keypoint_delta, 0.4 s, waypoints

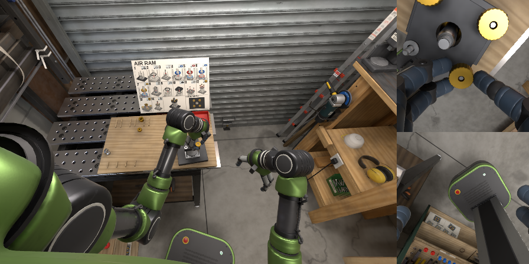R 204 672 253, 0 100 0, 69 0 -73, 109, tips 0 -64 146, 12 62 147, -12 63 147. L 1 703 408, 0 100 0, 85 0 53, 19, tips 0 19 145, 12 -19 147, -12 -16 147. Base. Camera 860, 0 83 56, 100 0 0

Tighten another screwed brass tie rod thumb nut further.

R500500500497500504503500498t500500500i500500500m500500500 L499500500497499514505499491t500501500i500497500m500498499 B500500500
